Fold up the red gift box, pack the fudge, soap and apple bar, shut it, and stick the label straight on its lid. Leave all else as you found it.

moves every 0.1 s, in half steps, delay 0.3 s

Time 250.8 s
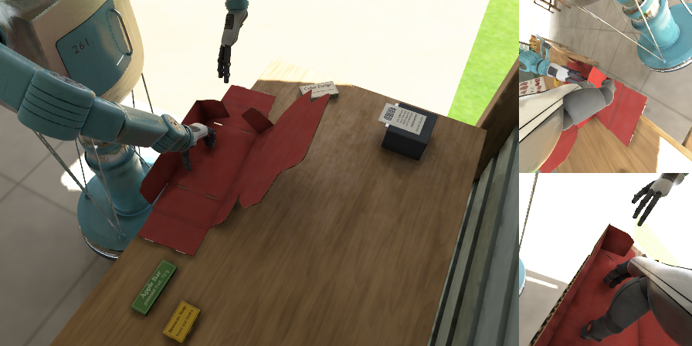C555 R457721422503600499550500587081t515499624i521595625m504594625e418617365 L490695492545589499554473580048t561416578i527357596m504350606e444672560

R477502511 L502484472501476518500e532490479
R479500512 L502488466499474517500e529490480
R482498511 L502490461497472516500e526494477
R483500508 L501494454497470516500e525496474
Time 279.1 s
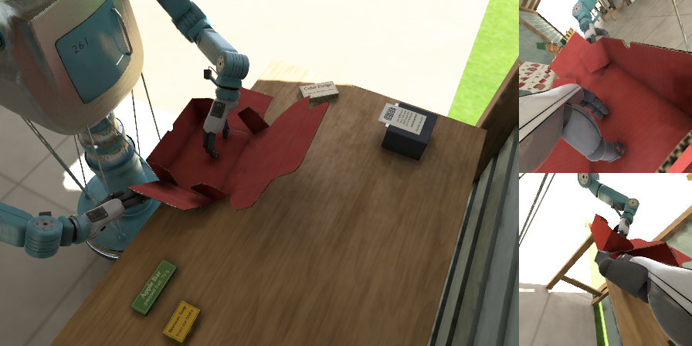C555 R416730375527594523571465561049t562586575i527643597m505657598e325673369 L471722433506600496543501590056t514487624i520417625m504416625e450683518

R529484494498482504500m494505491
R529484498497482503500m493505491
R528482502494484504500m494505491
R528484506494486504500m497505491
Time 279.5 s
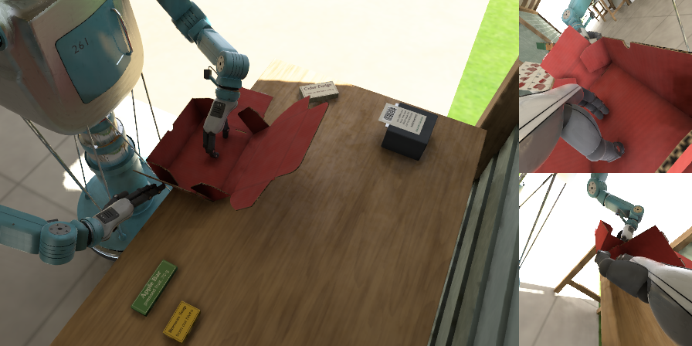C555 R422727373521595524562468572050t562586575i527643597m506658597e334673363 L471722433506600496543501590056t514487624i520417625m504416625e450683518

R530484507493486506500m502505492
R525486507493488506500m507504494
R514492504m510501497
R504498502500498500500m511496505
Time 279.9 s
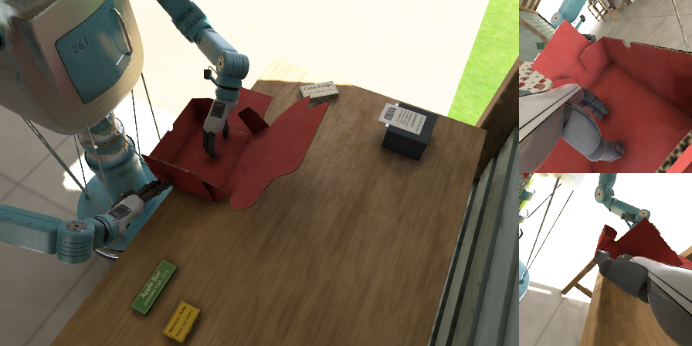C555 R428723373516596523553472580051t562586575i527643597m500660593e343673360 L471722433506600496543501590056t514487624i520417625m504416625e450683518

Rm509489514
Rm506486517
R495506496m501486517
R491514487m497485517
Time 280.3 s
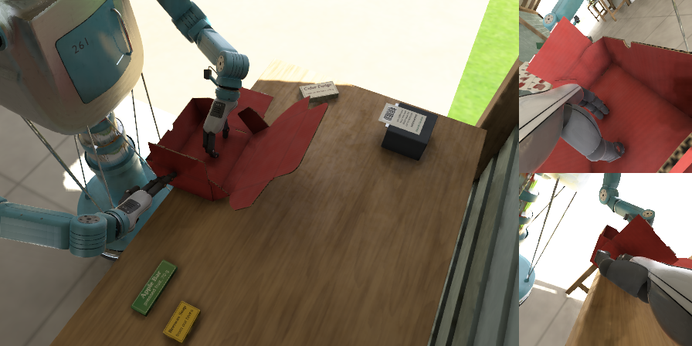C555 R431721374512597521549475583051t562586575i527643597m506661590e348673358 L471722433506600496543501590056t514487624i521417625m504416625e450683518

R489522477497496503500m493485516
R488526473497496503500t499500500m490485516
R489530471497496503500m488484516
R491534467496498505500m487484516
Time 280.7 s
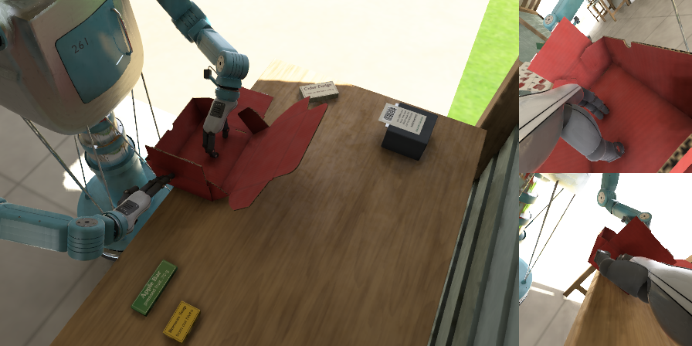C555 R431721373514596524549473583050t562586575i527643597m508658595e348672358 L471722433506600496543501590056t514487624i521417625m504416625e450683518

R490538465497500505500t499500500m488484516
R493542464500500504500
R493538462502500501500t501500500m496486514
R489518451506500496500m507501500
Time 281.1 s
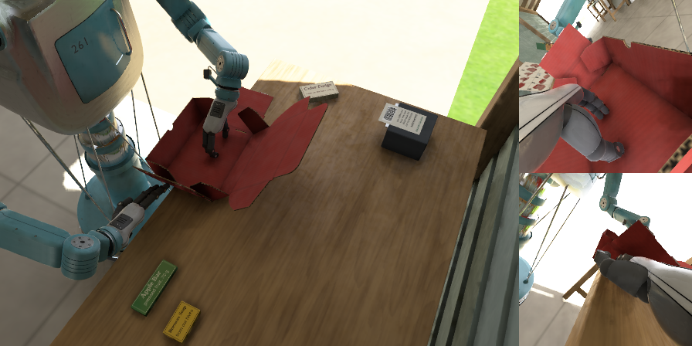C555 R428724367516595527545468584049t561586575i527643597m503658596e349672358 L471722433506600496543501590057t514488624i521417625m504416625e450683518

R484502444511502494500m510508493
R484490440516504494500m508510491
R487476448518504490500m504507493
R495464469518502490500
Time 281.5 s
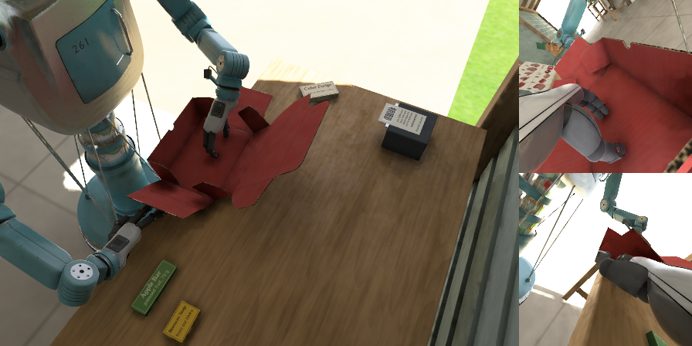C555 R426731358518593533543463582042t561586575i527643597m496643612e355673358 L471722433506600496543501590058t514489624i521417625m504416625e450683518

R502452486518502490500
R509436491518502490500
R510438493515502491500
R506466496
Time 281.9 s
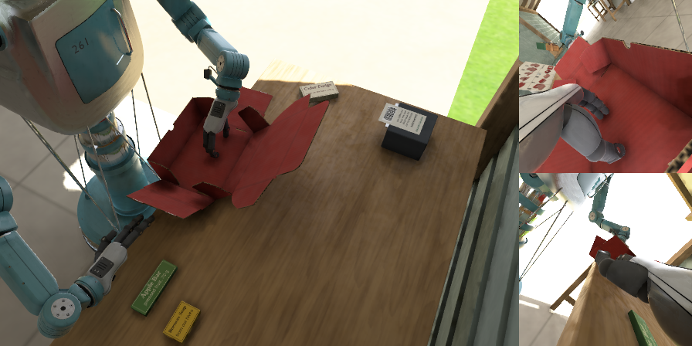C555 R423725349525586544542449575047t562586575i527643597m504653602e362670355 L471722433506600496543501590058t514490624i521417625m504416625e450683518

hold
hold
hold
hold
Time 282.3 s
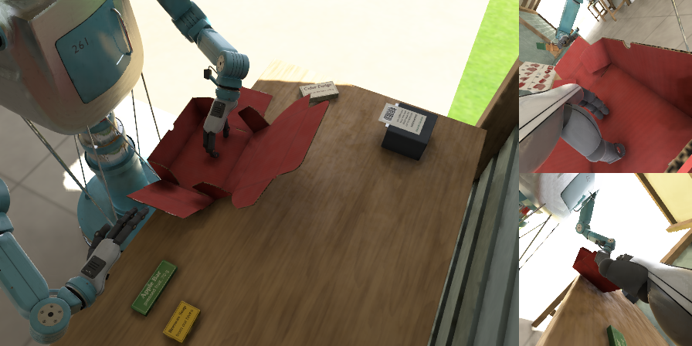C555 R425714348530580552540440569047t562586575i527643597m504653602e361668354 L471722433506600496543501590058t514490624i521417625m504416625e450683518

hold
R503502499
hold
R502500501
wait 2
Rt506487512i496474521m500463521 L498500504t501501501i501498501m500498501
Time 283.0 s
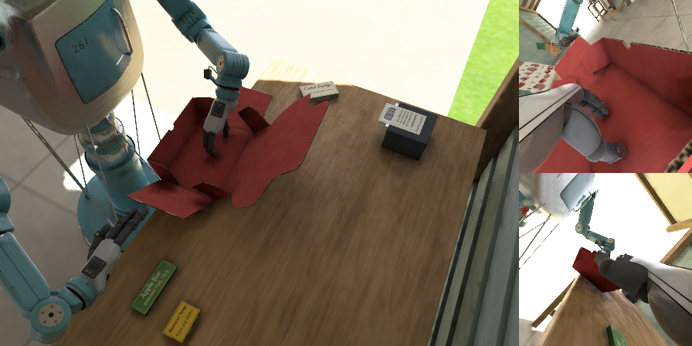C555 R425714347530580552540440569047t562586575i527643597m504653602e362668354 L471722433506600496543501590058t514490624i521417625m504416625e450683518

Rt501468530i494445528m500443523 L498488504t501509502i501491502m500491501
Rt482450542i495447524m500448517 L498470499t501518500i500482500m500482500
Rt449442538i497464510 L501454498t500520498i500481498m500480499
Ri499482502m500489501 L504436502501498503500m500486499
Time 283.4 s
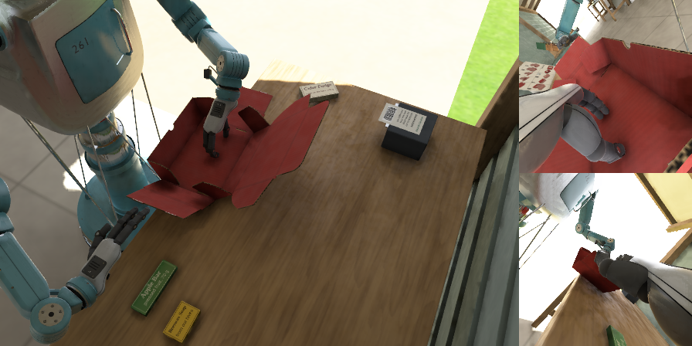C555 R426714348530580552540440569044t563584577i526639601m504647608e361669354 L471722433506600496543501590058t514489624i521416625m504416625e450683518

Rt467475507i500488500m500489500 L507420503503494508500i500494499
R502500501t488485500i500496500m500488500 L513408506506490511500
Ri500496500m500488500 L516406509507486514500
Rt499498499m500490500 L515430511508484517500t500501500
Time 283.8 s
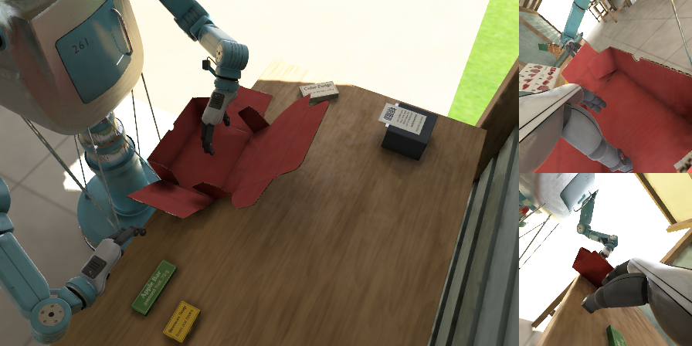C555 R425714348530580552540440569050t527524624i521585626m504595625e361668354 L471712433505600496542501591096t515509624i521397624m504396625e452682518

R502500501t500505500m500495500 L516456512506484516500
Rt500504500m500496500 L517474515505482518500e507496494
Rt500501500i500499500m500499500 L517480516504480520500
Rt500506499i500495499m500496499 L517484516502476519500
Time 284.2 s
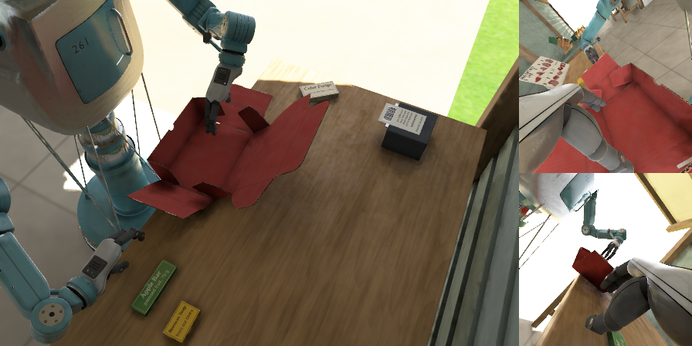C555 R426714348530580552540440569053t515511625i521578626m504581625e362668354 L474694435495600501533501594096t515512623i521394624m504394625e459676514

R502500501t500502500i500500499m500499500 L518486519502474521500
R502500501i500501500 L517490521501472522500
R502500501503500499500 L517492521501472522500
R502500501 L517492521501470522500
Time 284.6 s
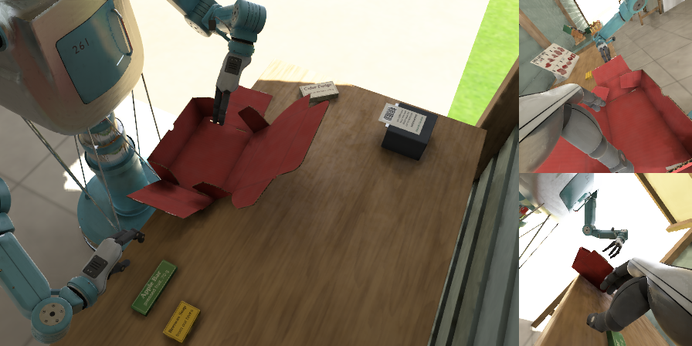C555 R426714348530580552540440569046t515516624i521576625m504577625e362669354 L477689439481598501518502598096t515512623i521395624m504394625e460676514

L515492520501470522500
R502500501500498500500 L513494519498472523500
R502500501 L514496517498472523500
R502500501 L513498515499472522500
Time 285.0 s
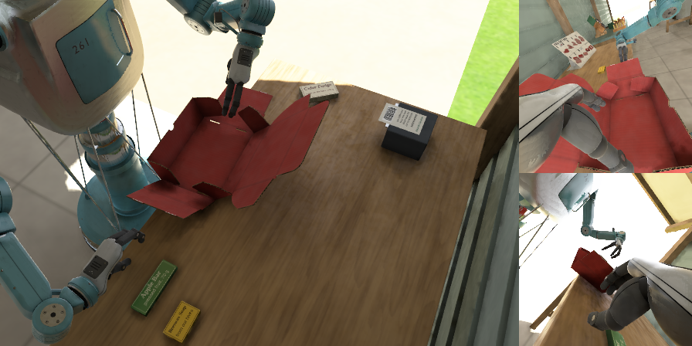C555 R426714348531579553540439568045t515517624i521577625m504576625e362669354 L480687443465594496496503600096t515512623i521395624m504394625e459677518

R502500501 L509500513497474521500
R502500501 L508500510496478518500
R502500501 L507502508494478517500
R503502499501500498500 L506504505494478517500
